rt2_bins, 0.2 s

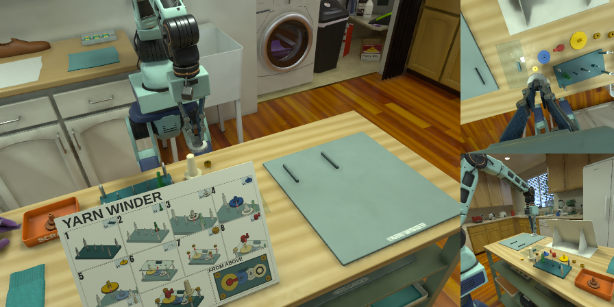R 516 -7 222, 1 0 -100, -5 -100 0, 12. Base. Camera 1270 -192 740, -74 28 -61, 39 92 -6

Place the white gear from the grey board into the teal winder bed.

0 119 106 121 127 130 78 240 128 128 128
